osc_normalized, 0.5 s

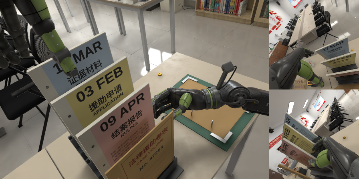R 442 -144 181, 26 97 0, 97 -26 0, 30, tips 15 24 125, 21 69 125, 4 69 125, -12 70 122, -27 72 109. L 515 29 450, 0 0 -100, -100 0 0, 96, tips 15 12 123, 21 -106 124, 4 -106 125, -13 -107 122, -28 -104 102. Camera 270 132 567, 49 -57 -66, -83 -53 -16

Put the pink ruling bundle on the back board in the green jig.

[0.048, 0.180, -0.001, 0.000, 0.000, 0.000, 0.40, 0.000, 0.012, 0.000, 0.000, -0.013, 0.000, 0.000, -0.012, 0.000, 0.000, -0.012, 0.000, -0.001, -0.016, 0.000, 0.000, 0.000, 0.000, 0.000, 0.000, 0.000, -1.00, 0.000, 0.000, 0.000, 0.000, 0.000, 0.000, 0.000, 0.000, 0.000, 0.000, 0.000, 0.000, 0.000, 0.000, 0.000]
